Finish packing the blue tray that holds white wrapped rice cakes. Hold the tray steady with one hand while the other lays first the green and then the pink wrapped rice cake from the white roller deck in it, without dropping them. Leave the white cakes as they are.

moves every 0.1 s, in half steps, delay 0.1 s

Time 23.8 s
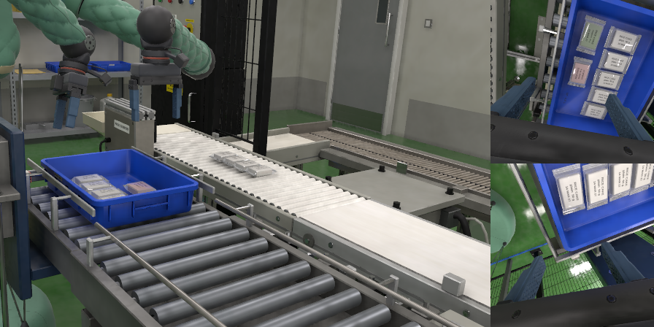C516 R389578584492593464559476423080e331450527 L449568572503600494421499438100e460543696

R496480500
hold
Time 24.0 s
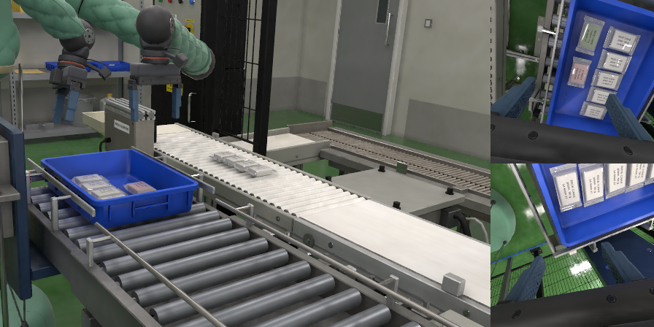C516 R389575583492593464559476423080e330447526 L448568571503600495421499438100e460543696

hold
hold
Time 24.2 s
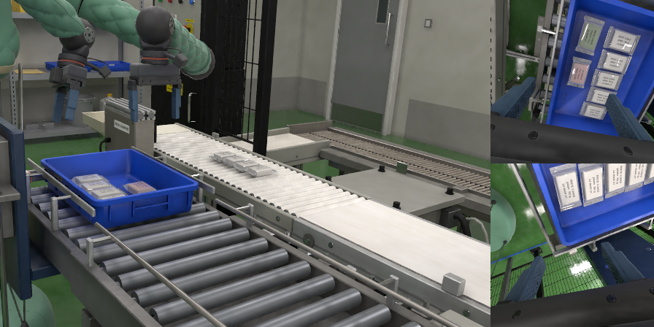C516 R389575583491593464559476423080e330447526 L448568571503600495421499438100e460543696

hold
hold
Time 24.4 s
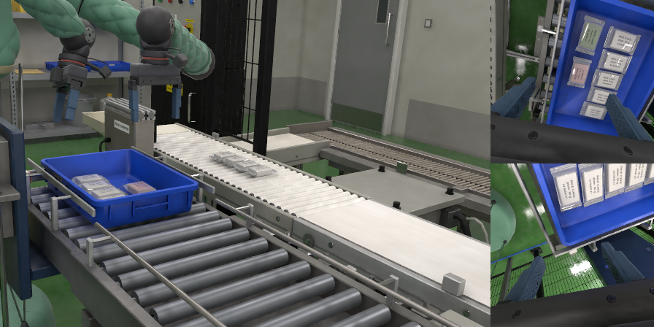C516 R389575584491593464559476423080e330447526 L449568572503600495421499438100e460543696

hold
hold
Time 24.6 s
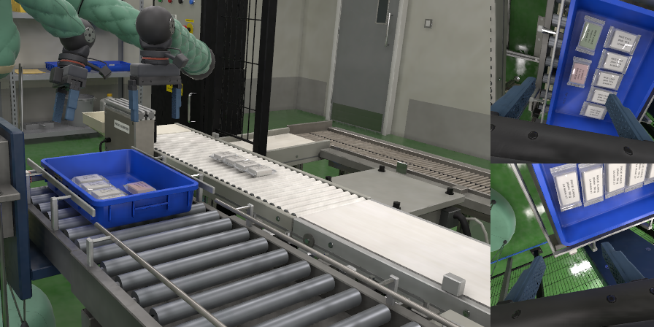C516 R389575584491593464559476423080e330447526 L449568572503600495421499438100e460543696

hold
L498496501
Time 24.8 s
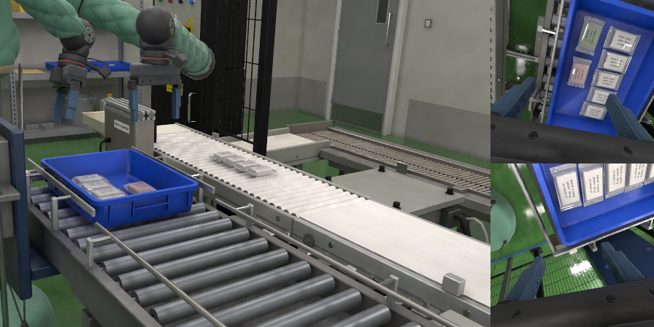C516 R389575583491593464559476423080e330447526 L448568571503600495421499438100e460543696

hold
hold
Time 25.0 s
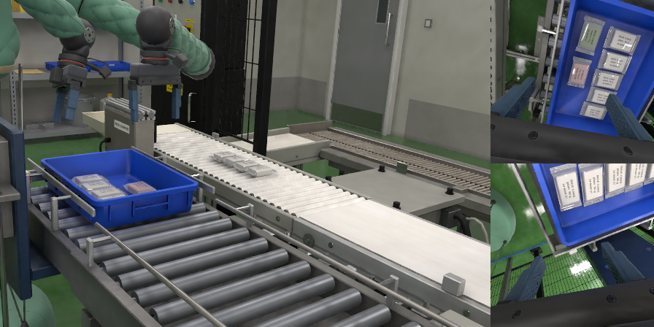C516 R389575584491593464559476423080e330447526 L449568571503600495421499438100e460543696

done
